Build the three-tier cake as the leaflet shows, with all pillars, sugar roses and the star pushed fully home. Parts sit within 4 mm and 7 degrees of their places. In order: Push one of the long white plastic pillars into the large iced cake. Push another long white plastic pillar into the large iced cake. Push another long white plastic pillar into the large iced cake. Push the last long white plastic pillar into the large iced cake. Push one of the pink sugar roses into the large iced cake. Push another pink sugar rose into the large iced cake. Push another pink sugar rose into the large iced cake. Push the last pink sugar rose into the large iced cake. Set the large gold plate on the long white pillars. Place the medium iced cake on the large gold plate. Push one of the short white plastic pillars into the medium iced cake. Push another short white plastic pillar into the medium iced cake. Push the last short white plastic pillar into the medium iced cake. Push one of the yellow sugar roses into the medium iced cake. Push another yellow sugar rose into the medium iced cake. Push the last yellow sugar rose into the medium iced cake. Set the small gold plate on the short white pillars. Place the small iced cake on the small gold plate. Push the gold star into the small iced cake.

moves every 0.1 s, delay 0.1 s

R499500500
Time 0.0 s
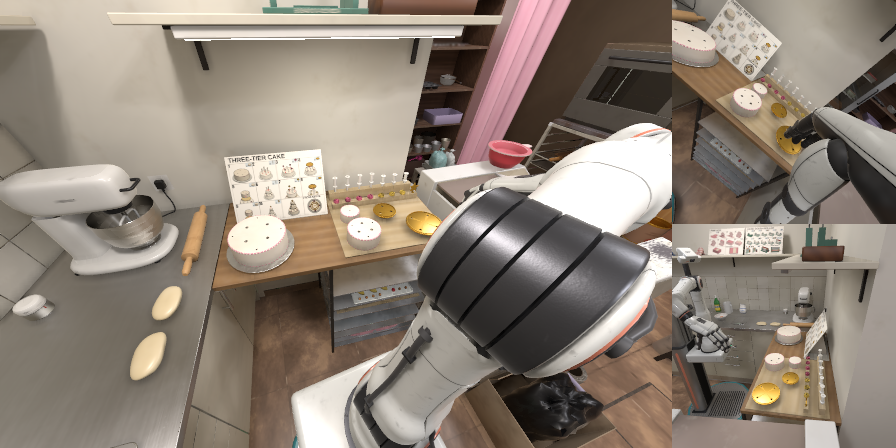C541 R600602361500600500465500594137t521485675i530648677m506649678r482650673l460647646e531533274

B502497498
B508488494
B516476490
B523464485
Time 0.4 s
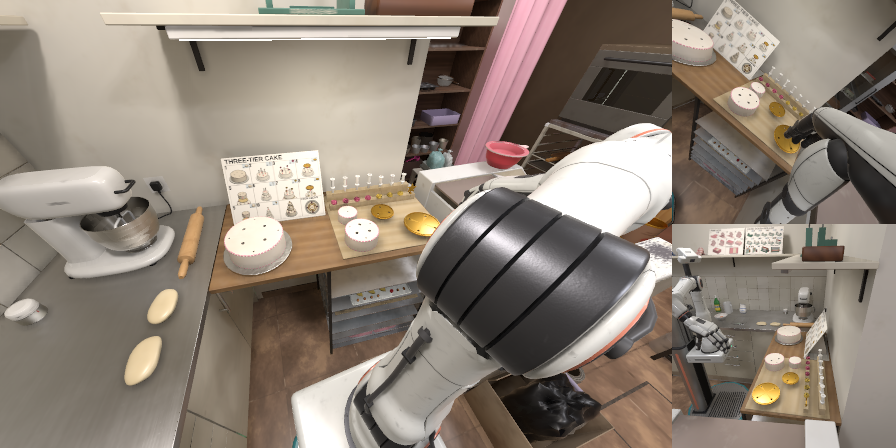C541 R600601361501600500465500594137t521485675i530648677m506649678r482650673l460647646e532533274

B528456481
B531451478
B531450477
B530451478
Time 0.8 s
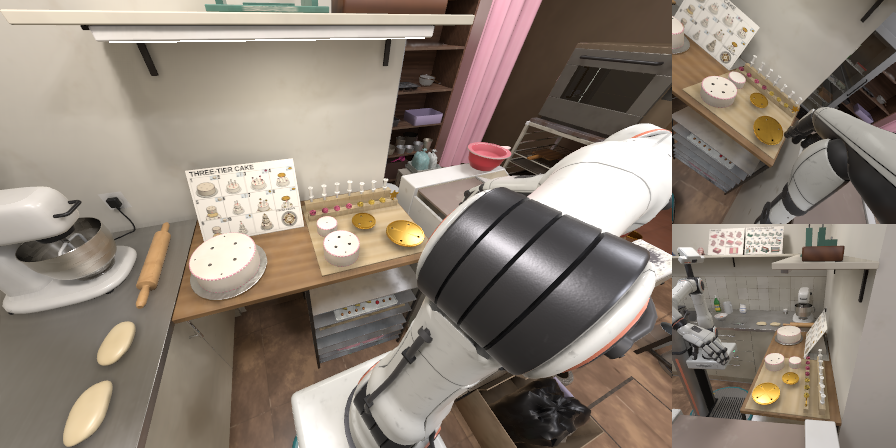C541 R600602361500600500465500594137t521485675i530648677m506649678r482650673l460647646e531533274

R500499499 B528456481
B524463483
B517474488
B510485493
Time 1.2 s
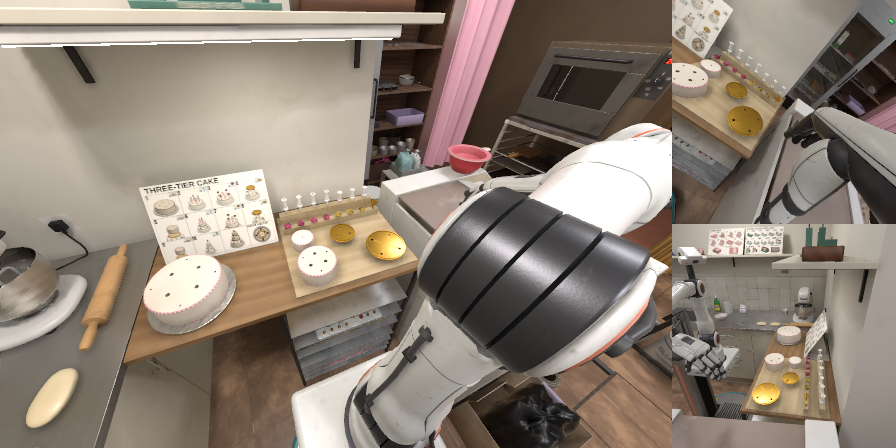C541 R600602361500600500465500594137t521485675i530648677m506649678r482650673l460647646e531533273

hold
hold
hold
hold
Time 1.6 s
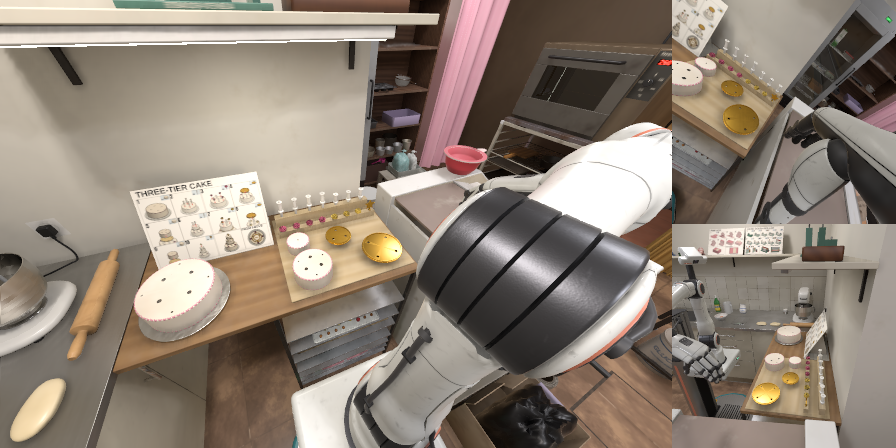C541 R600602361500600500465500594137t521485675i530648677m506649678r482650673l460647646e531533274

hold
hold
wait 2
Ri501500500r500491501l500499501
Ri502500500m502500500r500454496l502475509
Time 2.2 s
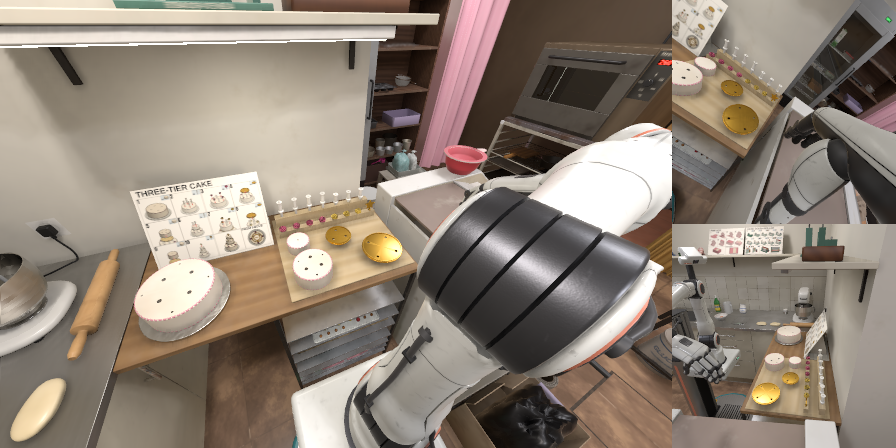C541 R600602361500600500465500594137t521485675i530648677m506649678r482647673l460647646e531533274

Ri503500500m503500500r502415462l507431500
Rr503426433l510413463
Rr502463432l506443435
Rr501493462l502482444
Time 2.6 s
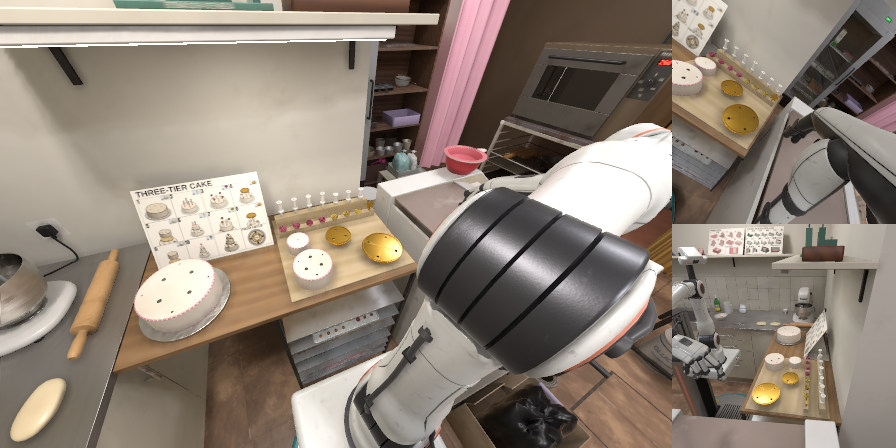C541 R600602361500600500465500594137t521484675i533648677m509649678r485558608l470554612e531533274

Rr501499488l500500475
Ri501500500r501500497l501500497
R497500501t500505501i501492501m500495500r501500498l501500497
R491500504t500510501i500487501m500489500r500500498l501501497
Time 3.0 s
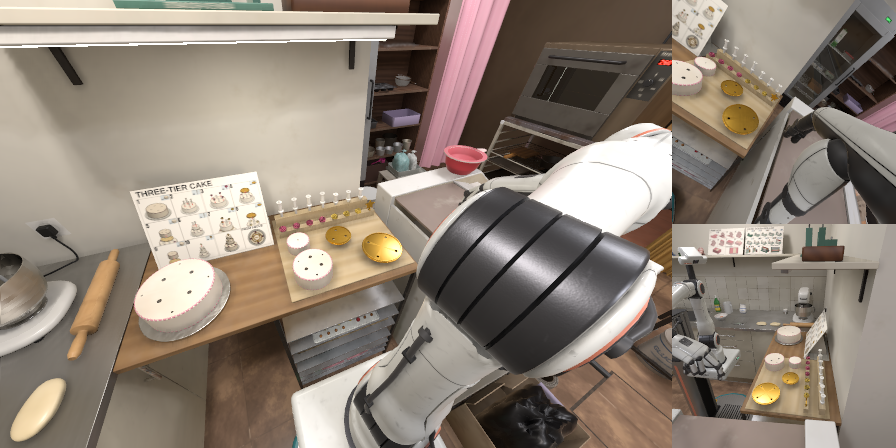C541 R599602361500600500465500594137t521486676i534646678m509648678r486557595l470555588e531533274

R482499508t500512501i500487500m500488500
R472499513t500513500i500489500m500488500
R463499519t500512500i500488500m500488500
R456501523t500512500i500488500m500488500
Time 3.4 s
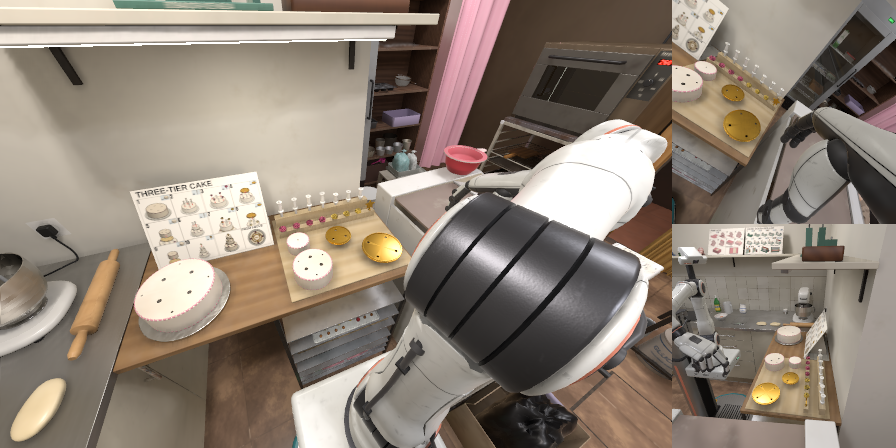C541 R588602367500600499465501594106t522502677i534628678m508631678r486557594l470555585e527532271

R454502524t500513500i500488500m500488500
R453503523t500512500i500488500m501488500
R452505523t500511500i500488500m501488500
R453505523t500510500i500488500m500488500
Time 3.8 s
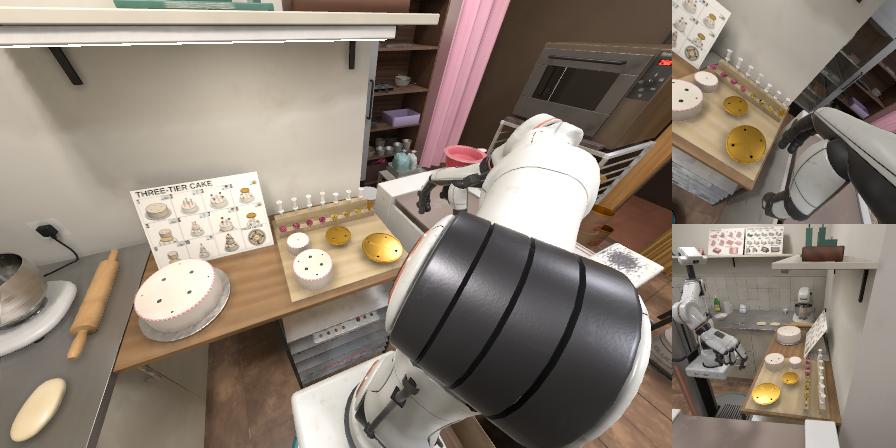C541 R568604377501600499465502594075t522518677i533612678m509615678r486557594l470555585e523533266

R452505523t500510500i500488500m500488500
R451503522t500509500i500495500m500488500
R449503523t500509500i500495500m500495500
R449503523t500503500m500495500
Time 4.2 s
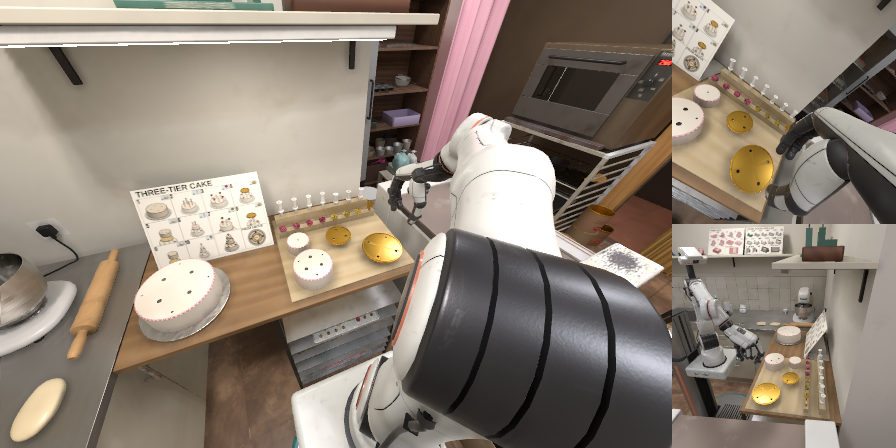C541 R547606387501600498465502594051t522529677i534601678m509601678r486557594l470555585e524533264

R449503524t500505499i500494499m500496499r500500499l500500499
R450502525t499500500i500499500m500498500r500501500
R451502527t500502500i500499500m500499500r500501500
R450503529t501513498i499495499m500494498r500500497l501500498
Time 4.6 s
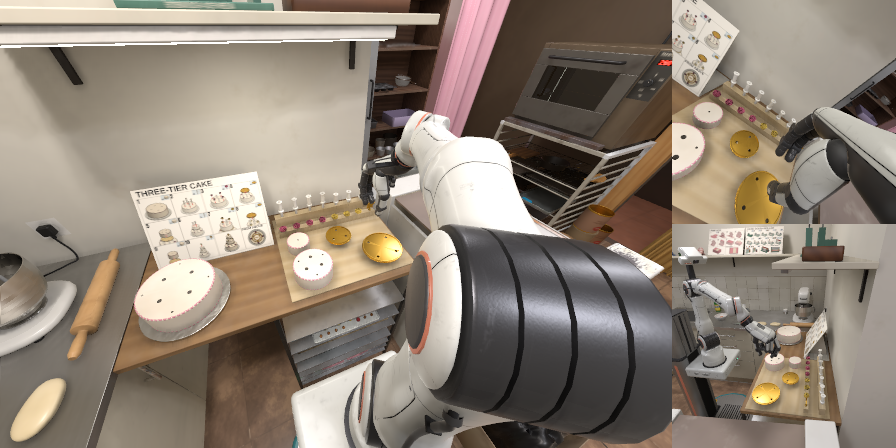C541 R525607398501600499465502594045t521532676i534598678m509599678r486557594l470555584e526532268

R450503528t500501500i500501500m500499500r500499500l501500500
R451502526t500499501m500502501r500500501l500500501
R452503524r500500502
R452505523
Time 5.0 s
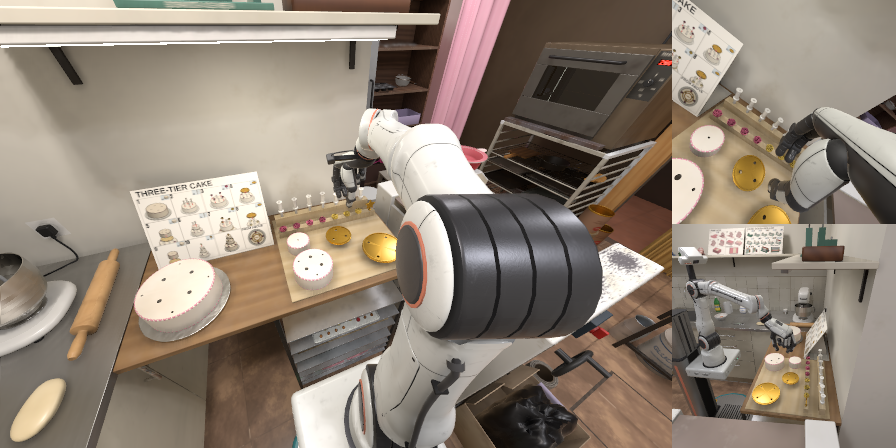C541 R503609410501600499465502594043t521535677i533598678m509598678r486557594l470555585e526533279

R451507524
R452508526
R453508526
R454507527
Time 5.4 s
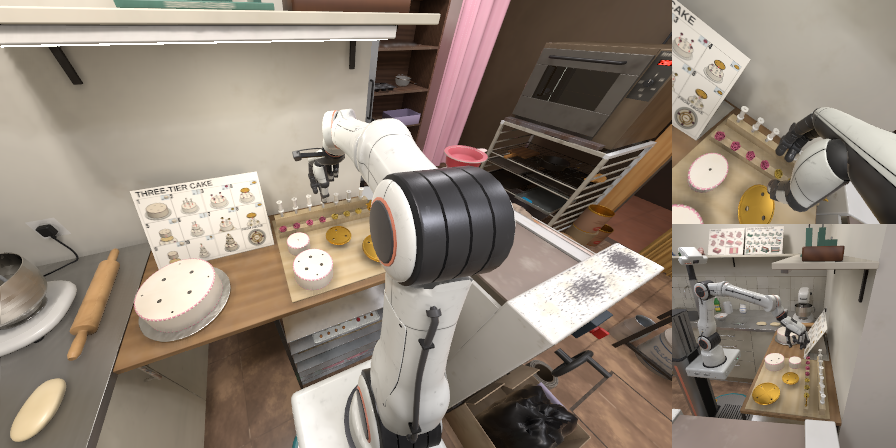C541 R482612421501600499465502594043t521535677i533598678m509599678r486557594l469555585e521535292

R455507526
R455509525
R454513525
R452517524
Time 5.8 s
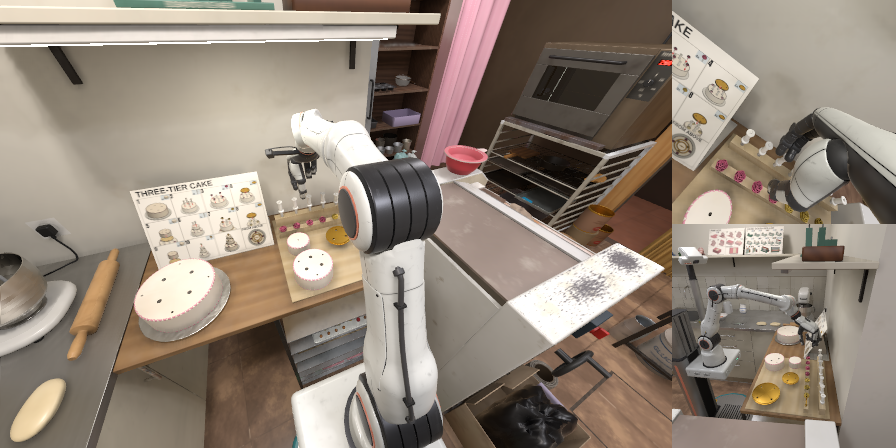C541 R461616432501600499465502594043t521535677i533598678m509599678r486557594l469555585e513541307

R454519522
R459518519
R469517514
R479517510
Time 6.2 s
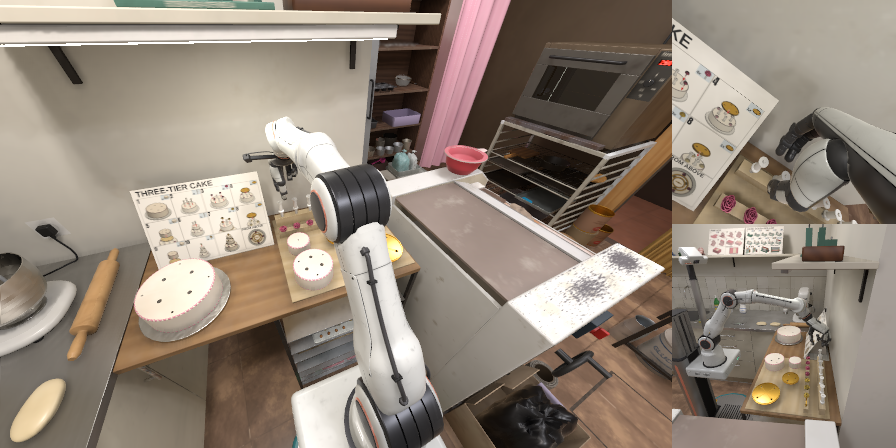C541 R443625440501600499465502594043t521535677i533599678m509599678r486557594l469555585e504550318

R488516506
R495512503
R500507501
R502503500
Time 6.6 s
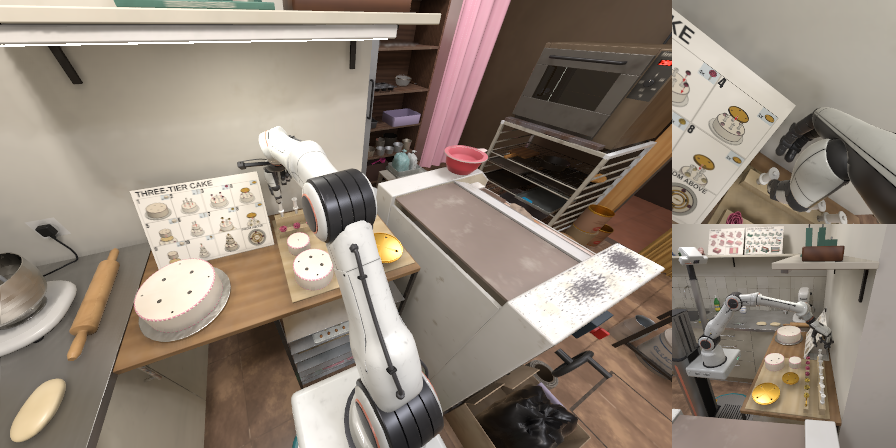C541 R439630442501600500465501594043t521535677i533599678m509599678r486557594l469555585e502553321

hold
R501499500
hold
R502502500
R503508502
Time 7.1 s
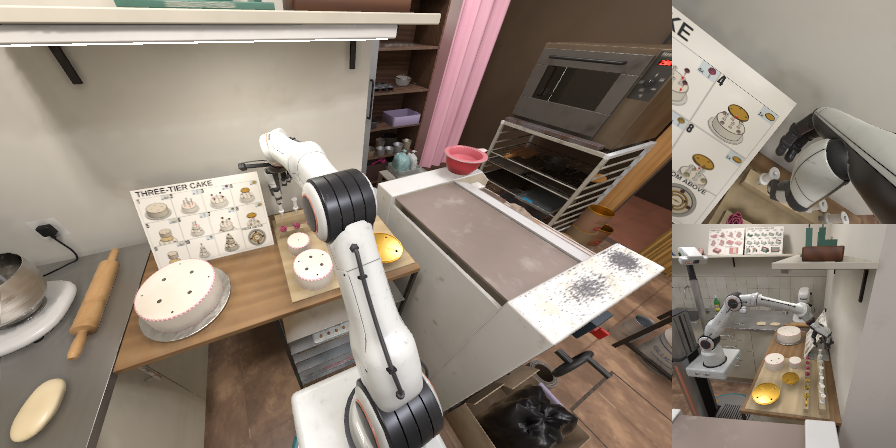C541 R439631442500600500465500594043t521535677i533599678m509599678r486557594l469555585e502553321

R503515502
R502521500
R502521498
R502516498
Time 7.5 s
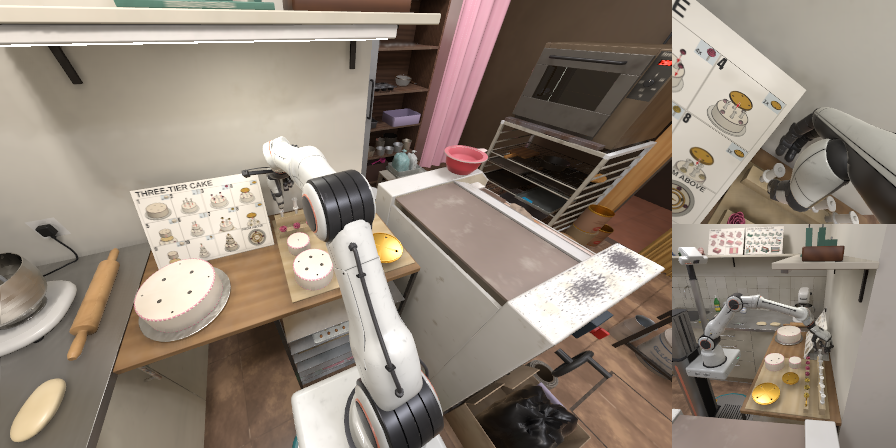C541 R440640442501600500465500594043t521535677i533599678m509599678r486557594l469555585e501554322

R502510498
hold
hold
hold
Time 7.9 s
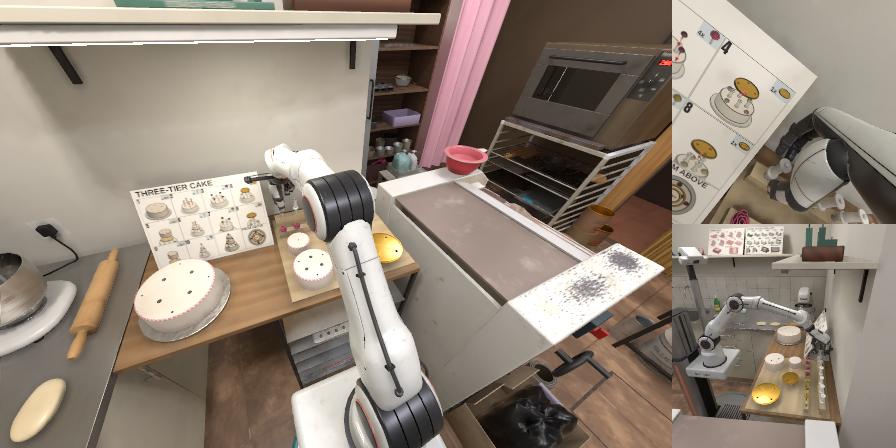C541 R440642442500600500465500594043t521535677i533599678m509599678r486557594l469555585e501554323

hold
hold
hold
R501498499
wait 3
Rt500507500i500496500m500494500
R502499499
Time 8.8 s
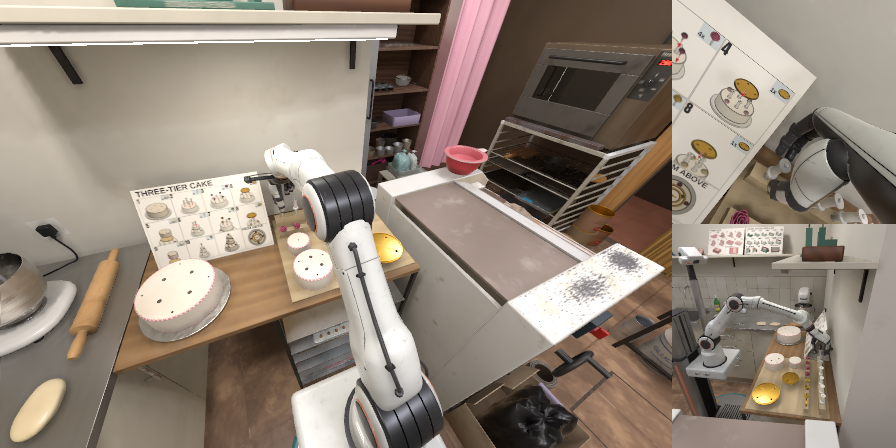C541 R440642442500600500465500594040t522536677i534598678m509597678r486557594l469555585e501554322

Rt500507500i500495500m500494500
Rt500505500i500496500m500494500
R501499500t500505500i500496500m500494500
Rt500505500i500495500m500494500
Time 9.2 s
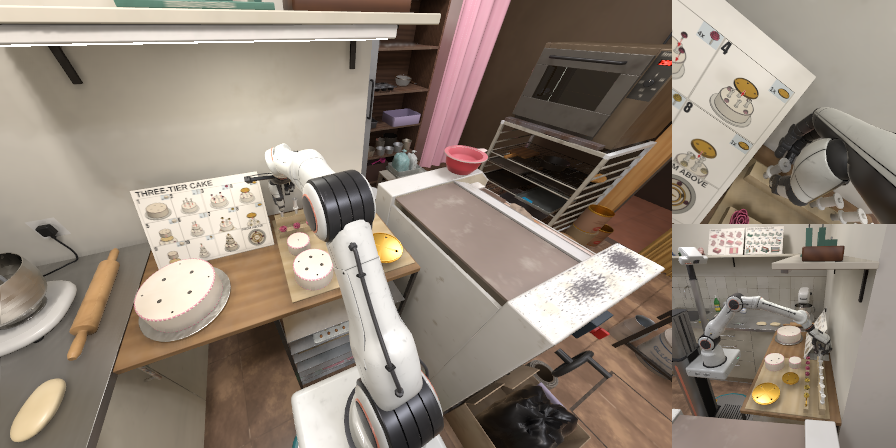C541 R441642442500600500465500594025t522544677i533592678m509589678r486557594l469555585e501554323

Rt500505500i500495500m500494500
Rt500505500i500495500m500494500
Rt499505500i500495500m500494500
Rt499505500i500495500m500494500
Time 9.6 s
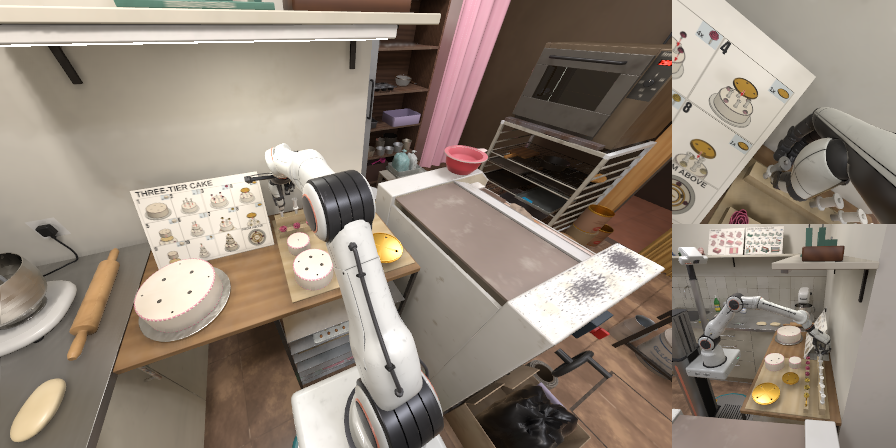C541 R441642442500600500465500594012t522550677i534585678m509581678r486557594l469555585e501554323

R501499499t500501499i500495500m500494499
Rt500500499i500495500m500494499
Rt500503499i500499500m500499500
Rt501509498i500499499m500499499r500500498l501500499
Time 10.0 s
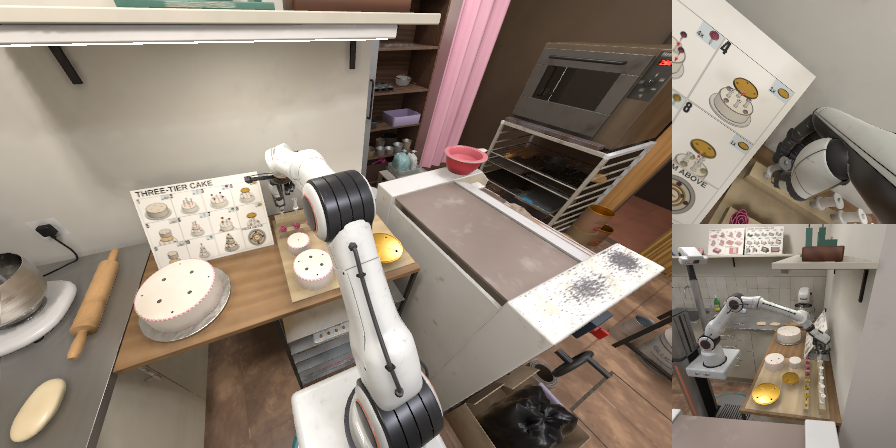C541 R441642442500600500465500594007t521550677i534581678m509575678r486557594l469555585e501554323

Rt501513497i499498499m500499499r500500496l501501496
Ri499496498m499497498r500500496
Rr500500496l501501496
Rr500500496l501501496
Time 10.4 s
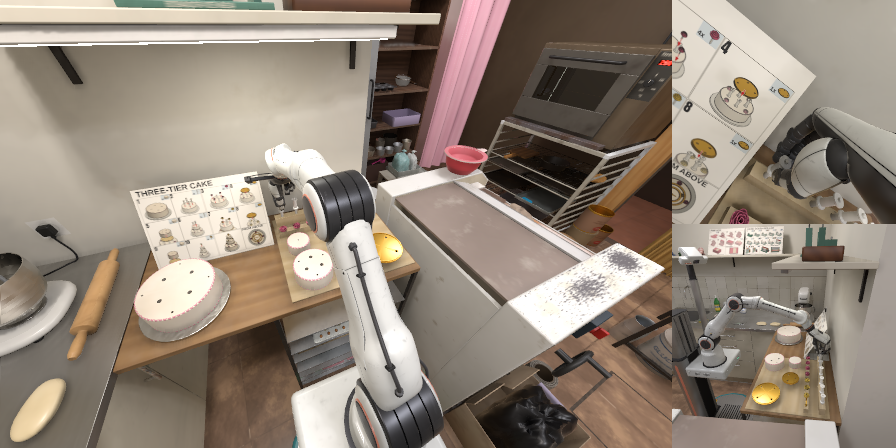C541 R441642442500600500465500594004t521553677i534582678m508575677r486557589l470556580e501554323

R501495500m500498499r500500496
R501489500i499495499r500501496l500501497
R501478500r500501496l500501497
R502467499
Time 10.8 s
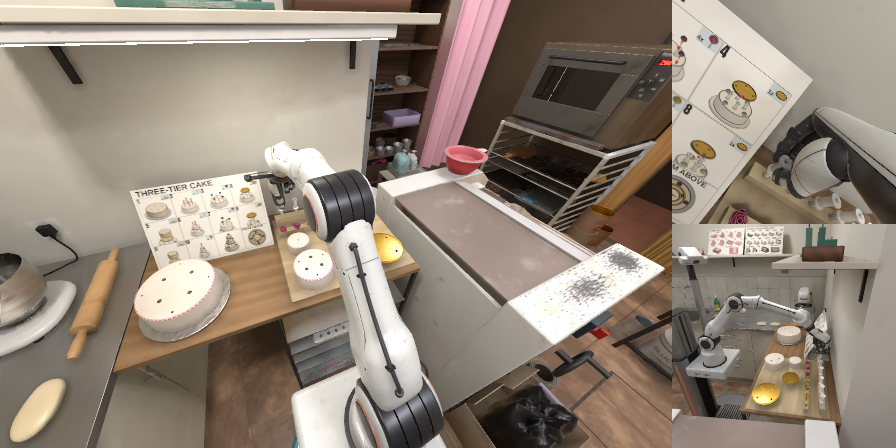C541 R441638442500600500465500594003t521554676i534583678m508575677r486558584l470558576e502553322

R502457498500499500500t501506498m500499500r499501496l500501497
R501451496t501505499m501500500
R501449491500498500500t501506498r499502498
R502450481500496500500t501506498r500502500
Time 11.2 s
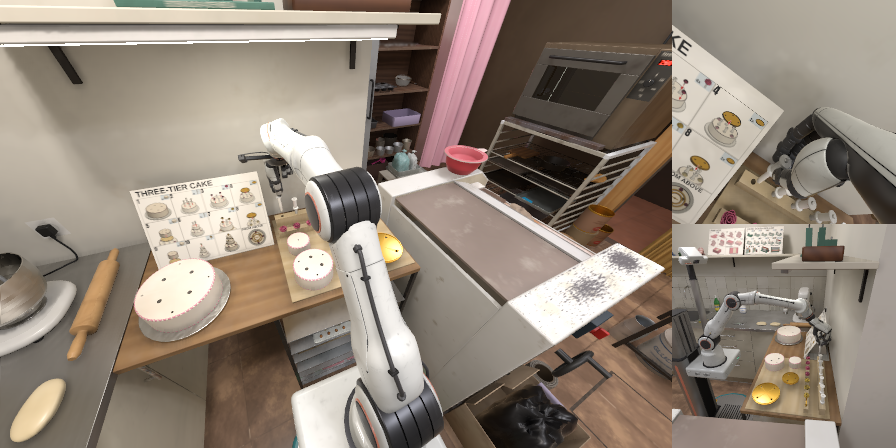C541 R441618440500600501463500593004t521554677i534583678m509575677r486559580l469559573e504550318

R503455472500494500500m500499500r500502500
R502459466499493500500t501507498
R499464462499493500500t501508498i498493498r499501499
R493469458499494499500
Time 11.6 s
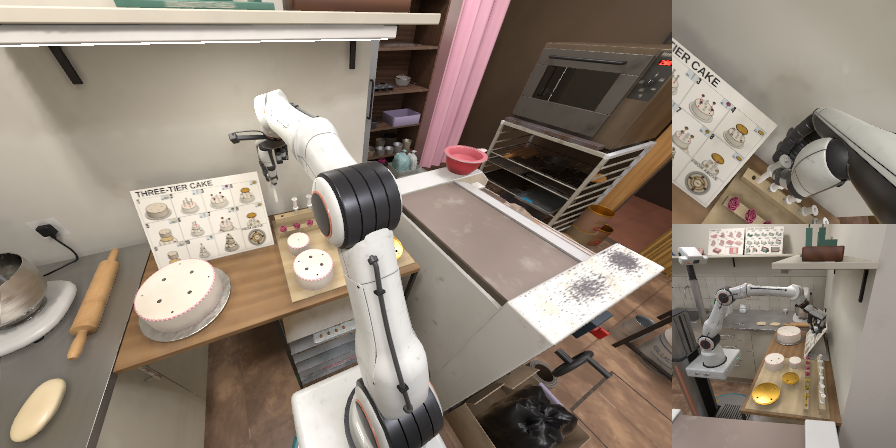C541 R441600427500600501454499589004t521554676i534583679m509575677r486560581l469559573e508542307

R488473455499494499500m499498499l500500499
R483475451499493500500i499493497r500501499
R480478453499493500500
R476482455498493500500
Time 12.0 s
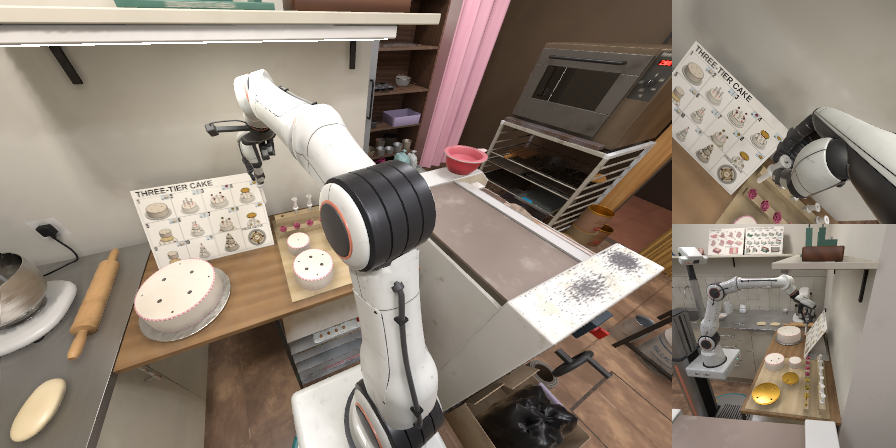C541 R434589407500600502446498584003t520554676i534582678m508575677r486561580l469559572e512537294

R471487458498493500500
R468491460499493500500
R465495461499494500500
R462500462499494500500
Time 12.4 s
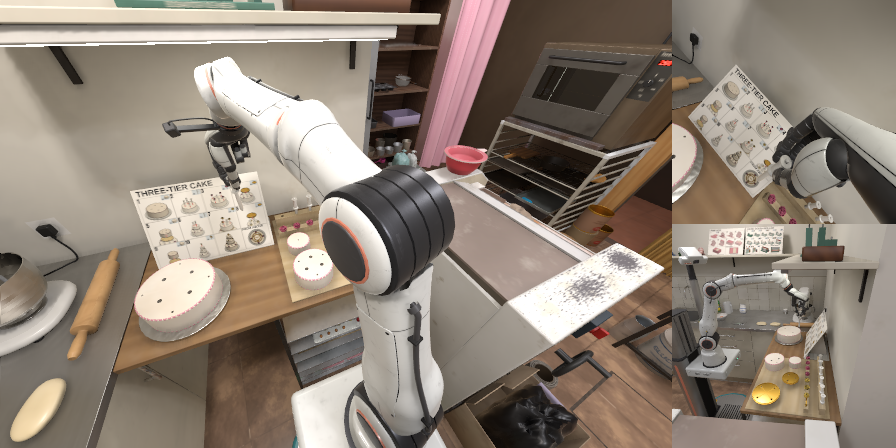C541 R420585390501600501438499579003t520554676i534582678m508575677r486561580l469559572e511536288

R459502465499493500500t502508498i498493498m500499500
R458504467499493500500
R457507469499493501500
R456509471499493501500
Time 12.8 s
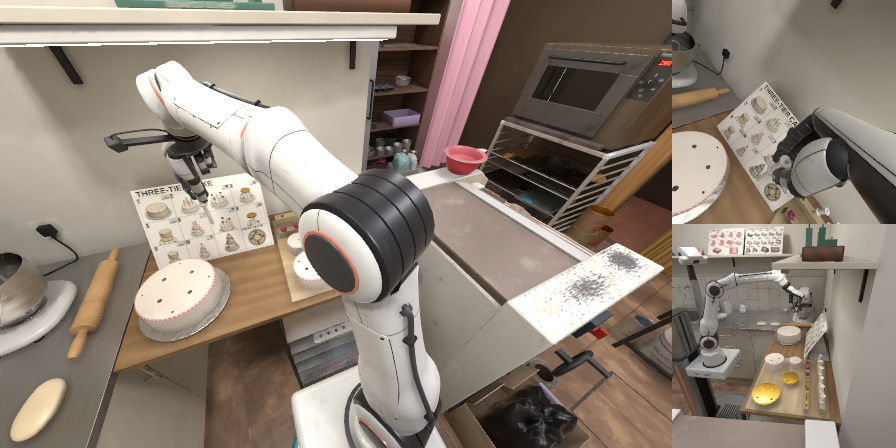C541 R401587375501600501430500572003t521554677i534582678m508575677r486561580l469559572e506537288

R456510472499494501500
R458513472500494501500
R460517473500493502500
R462522475500493502500
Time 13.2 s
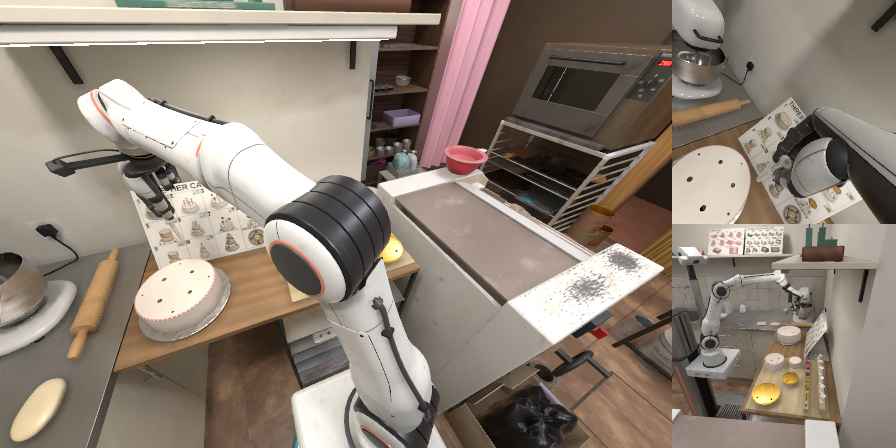C541 R382593363501600501424501565003t521554677i534582678m508575677r486561580l469559572e497540290

R465527480500494501500
R469530483499494501500
R476530488499495502500
R485529492500496502500
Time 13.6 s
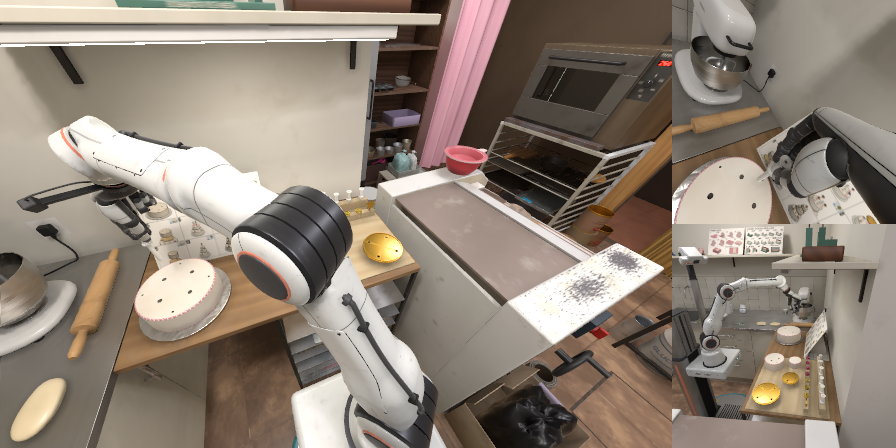C541 R368606355502600500418501558003t521554677i534582678m508575677r486561580l469559572e489544291

R493527494
R498523496
R501518498t502507498m501501500
R502511499t502506498i499494498
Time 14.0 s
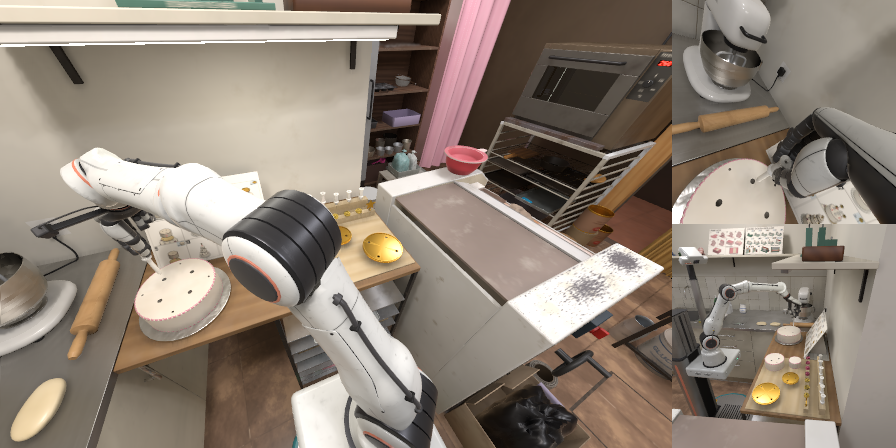C541 R366617353501600500417501556003t521554677i534582678m509575677r486561580l469559572e487545291

R502505500l501500501
R502501500r500499501
hold
hold
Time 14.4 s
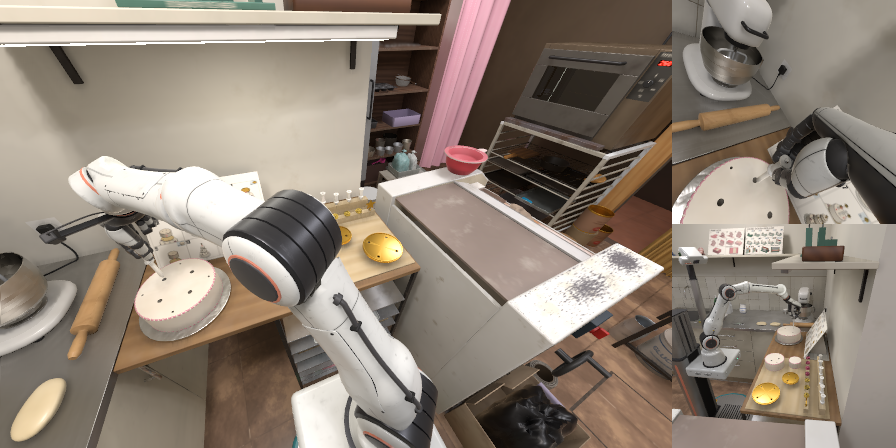C541 R366619353500600500417500556004t521554676i534583678m509575677r486560581l469559573e487544291

hold
R502501498501500502500
R503502497502500503500
R503503497502499503500
R503504498501500503500
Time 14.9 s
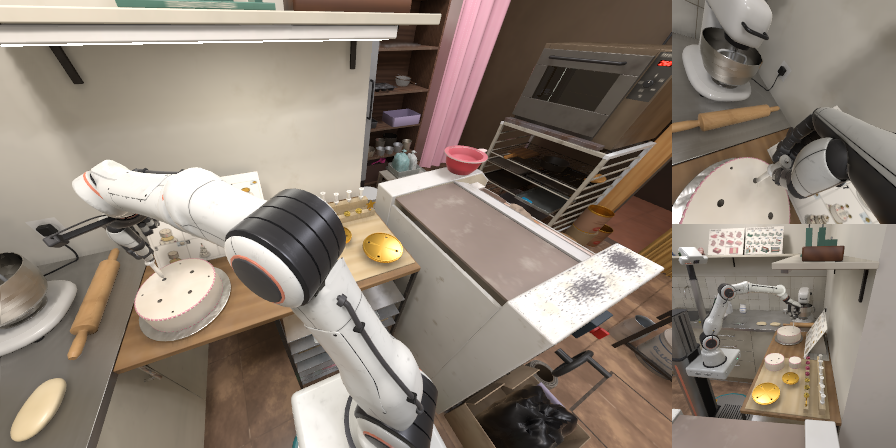C541 R366620353498600502417497556004t521554676i534583678m509575677r486560581l469559573e490543290

R503507499501500502500
R503507499501500502500
R502509499500500501500
R502512500
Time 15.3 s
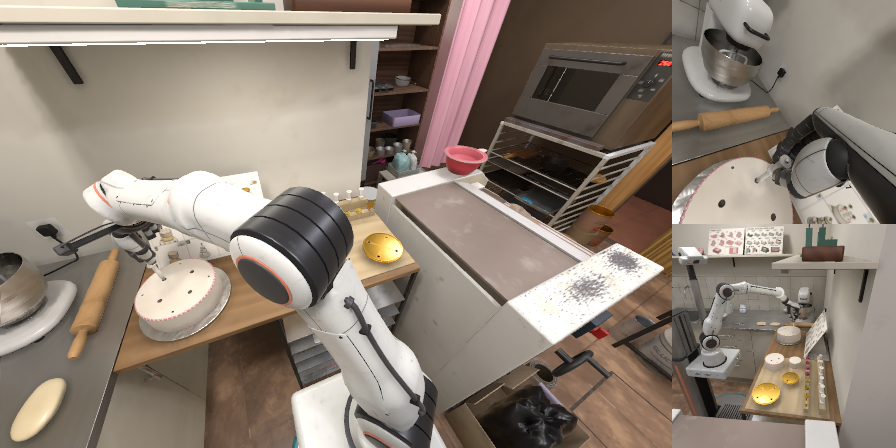C541 R366623353494600503417494556004t521554676i534583678m509575677r486560581l469559573e490543290

R501518500
R501522500
R501522500
R502520500
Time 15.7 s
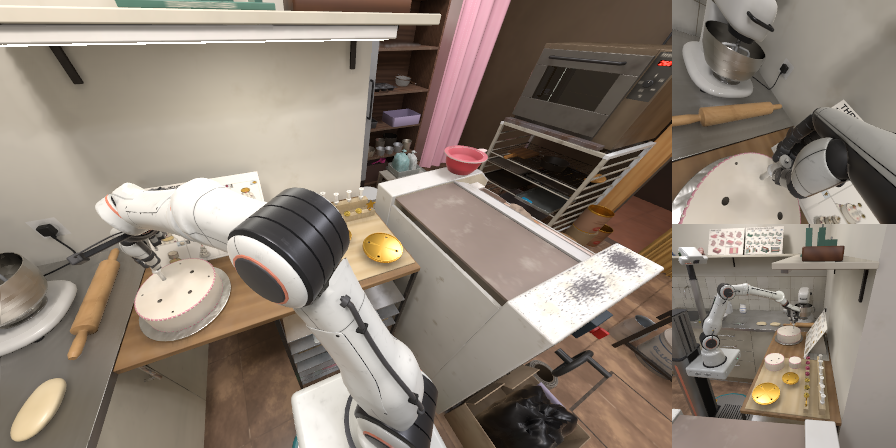C541 R366632353495600503417494556004t521554676i534583678m509575677r486560581l469559573e488544291

R501516499
R501513499
R501509499
R501505499
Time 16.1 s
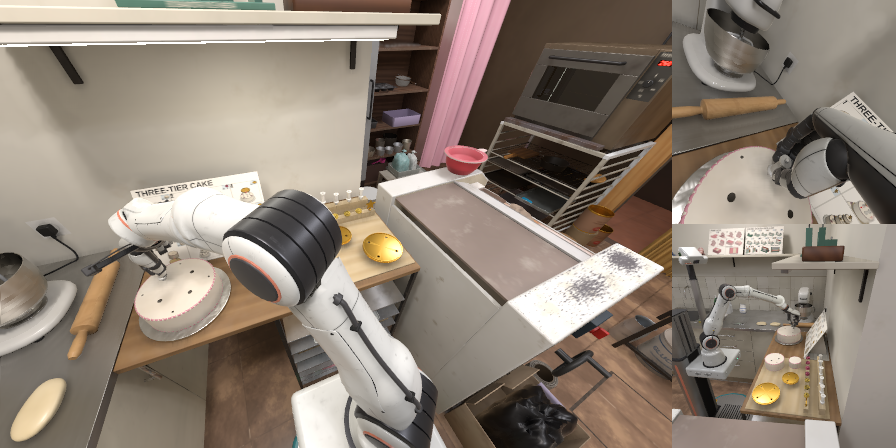C541 R366639353495600503417494556004t521554676i534583678m509575677r486560581l469559573e487545291

hold
hold
hold
Rt501503499i499497499
R502499500t500499500i500499500
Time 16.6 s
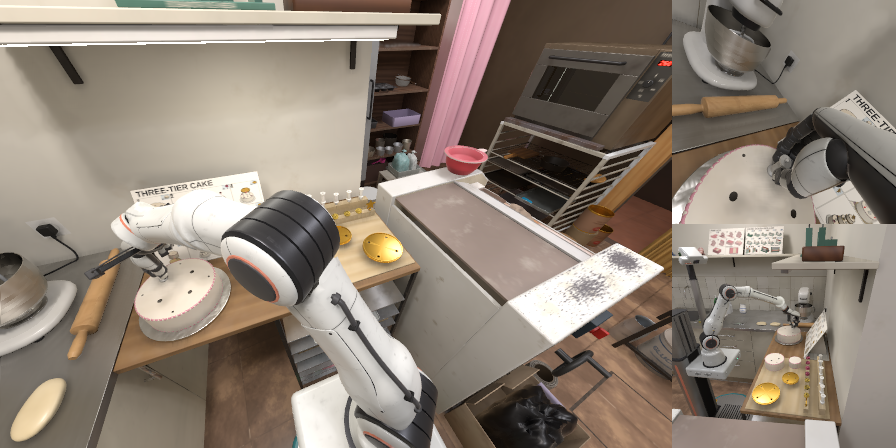C541 R366640353495600503417494556004t521554676i534583678m509575677r486560581l469559573e487545292

Ri500501500m500501500
Rt500499500i500502500m500502500
Rt500498500i500502500m500503500
Rt500497500i500503500m500504500
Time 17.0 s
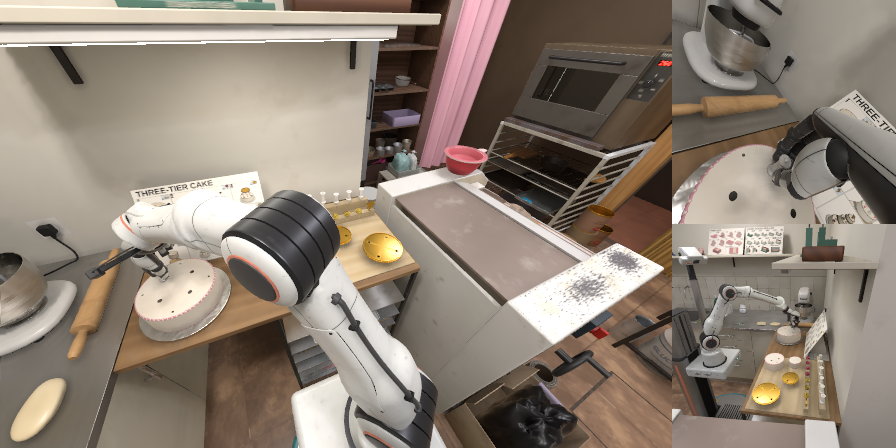C541 R366640353495600503417494556008t521552677i534585678m509577677r486560581l469559573e487545292

Rt500492500i500508499m500512500r500499503l500499502
Rt501487500i499512500m500516501r500499505l501496504
Rt501485500i499513500m500517501r500499505l501498507
Ri500507500r500496506l501499505
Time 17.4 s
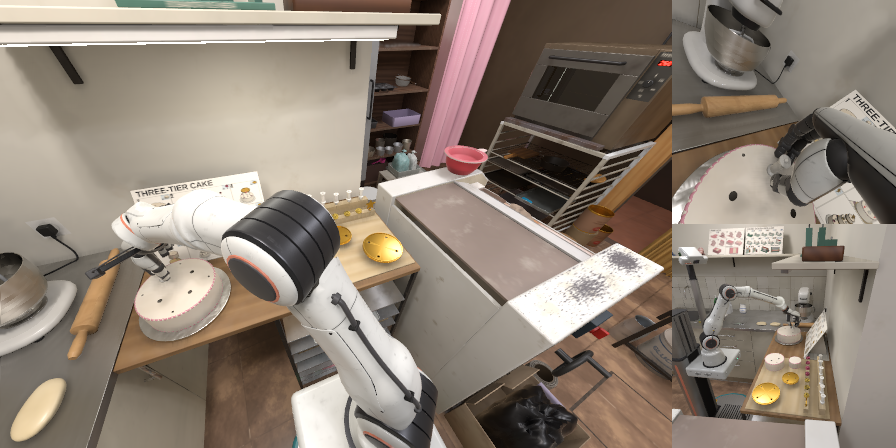C541 R366640353495600503417494556035t521539677i534597678m509594678r486559585l469556577e487545292

Ri500501500r500497505l501500503
Ri500499500r500498504l500500502
Rr500500503l500500502
Rl500500503
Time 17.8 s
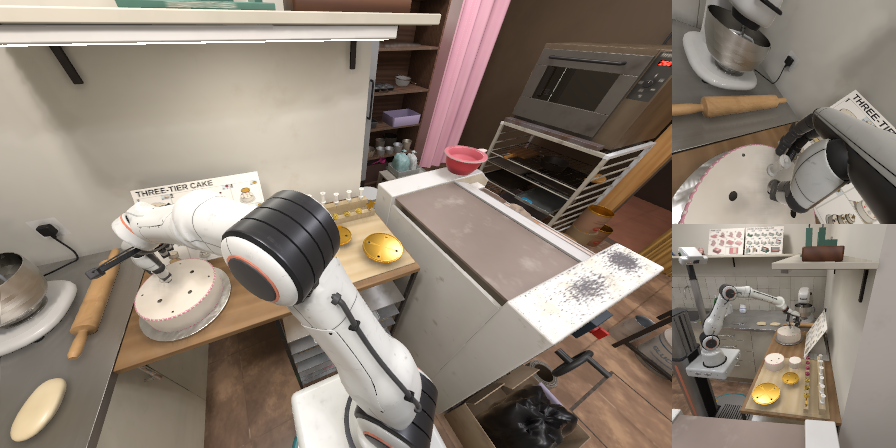C541 R366640353495600503417494556044t521534676i534599678m509598678r486556592l469556582e487545292

R502495499r500501502
R502488499r500501502l501500502
R501479499
R501473499
R506472502
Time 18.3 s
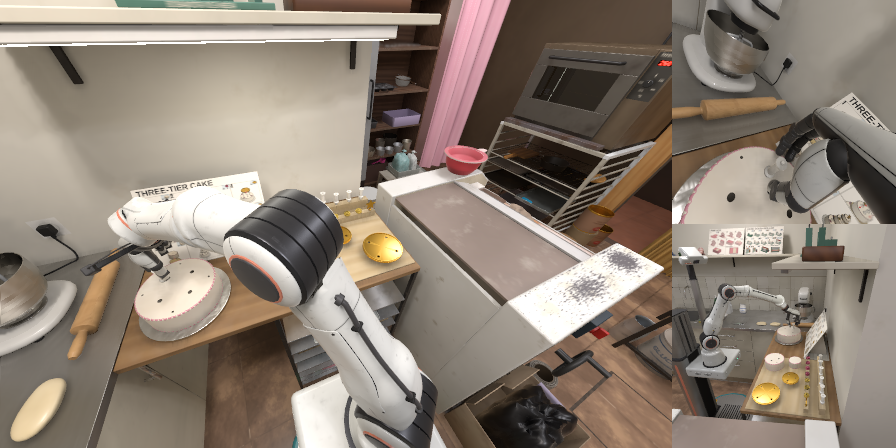C541 R366635353495600503417494556044t521534677i534599678m509598678r486557594l470556584e489544290

R515477507
R527483513500502500500
R537485519500505500500
R544488522499507499500
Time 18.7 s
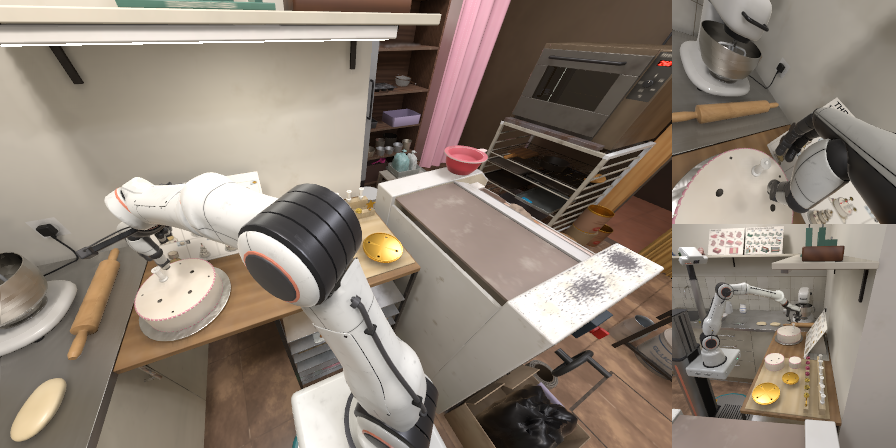C541 R374626357494600504418493557044t521534677i534599678m509598678r486557594l470556584e497540289

R548490524499507499500
R549492526499507499500
R549493528499507498500
R549494529499508498500
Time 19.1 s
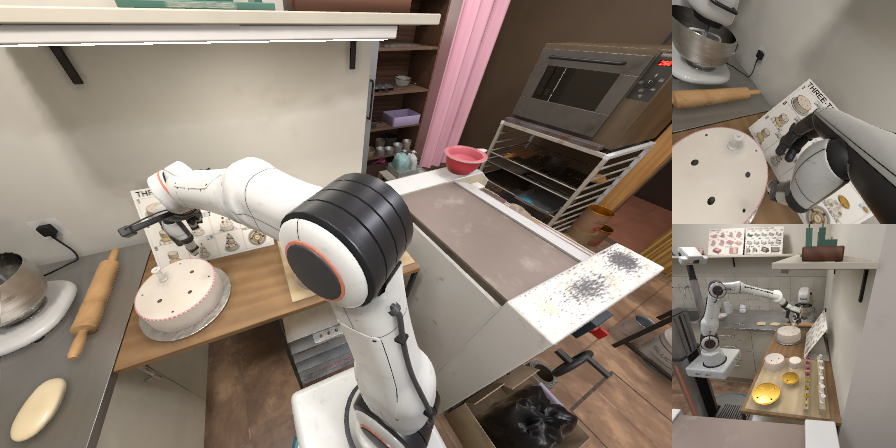C541 R394622368495600503425494566044t521534677i534599678m509598678r486557594l470556584e507536287

R548495529500508498500
R548496530500507498500
R547498532500507498500
R546499533500508498500
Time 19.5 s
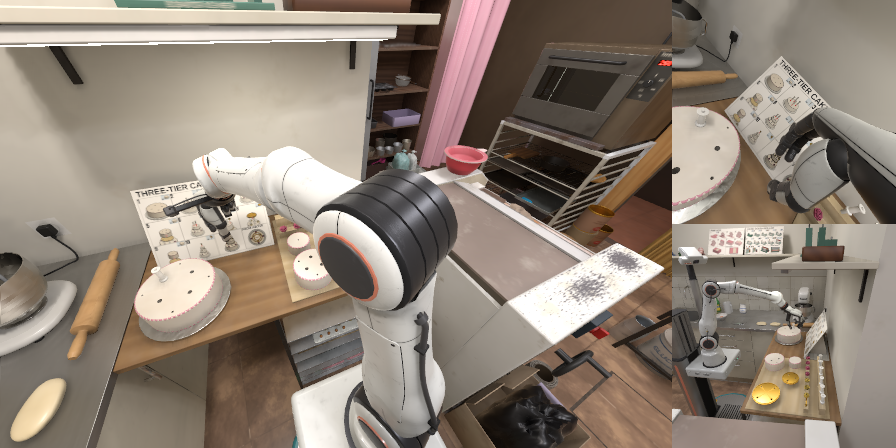C541 R415620381496600502433496574044t521534677i534599678m509598678r486557594l470556584e513535286

R543500531499507499500
R542500533500507499500
R540498536500508498500
R540498539500508498500
